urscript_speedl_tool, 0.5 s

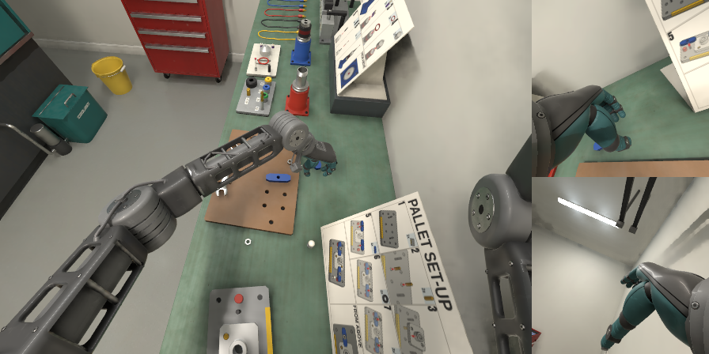R 199 -95 359, -13 37 92, 5 -92 38, 96, tips 15 -12 123, 21 106 124, 4 106 125, -13 107 122. L 155 595 359, 0 100 0, -98 0 -19, 38, tips 15 -21 125, 24 -73 126, 6 -73 125, -10 -40 66. Base. Head 6 60. Camera 1597, 0 87 50, 100 0 0

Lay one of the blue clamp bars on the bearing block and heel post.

speedl(in_tool([0.000, 0.000, 0.000, 0.00, 0.00, 0.00]), a=5) # right
rq_move(0) # right
set_thumb([0.000, 0.000, 0.000]) # right
set_index([0.000, 0.000, 0.000]) # right
set_middle([0.000, 0.000, 0.000]) # right
set_ring([0.000, 0.000, 0.000]) # right
speedl(in_tool([0.000, 0.000, 0.000, 0.00, 0.00, 0.00]), a=5) # left
rq_move(156) # left
set_thumb([0.000, 0.000, 0.000]) # left
set_index([0.000, 0.000, 0.000]) # left
set_middle([0.000, 0.000, 0.000]) # left
set_ring([0.000, 0.000, 0.000]) # left
set_base([0.220, -0.002, 0.000])
set_head([0.00, 0.00])
